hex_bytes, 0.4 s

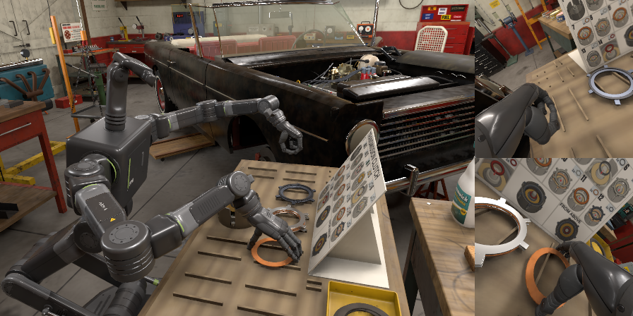R 83 617 775, 1 100 -2, 96 -1 -26, 96, tips 15 -20 120, 21 114 120, 4 113 123, -12 111 119, -28 107 100. L 199 547 1279, -6 97 -23, -96 0 27, 0, tips 17 -41 106, 20 -50 107, 7 -44 68, -10 -42 60, -22 -41 54. Base. Camera 642, -1 40 92, 100 3 0

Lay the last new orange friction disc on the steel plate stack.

7F480C8088008008000007FE8087FA7F679483A8007C58188017A380F7F97C4831800800800800800800FFF800800800800800800800800800800800800800800800800800800
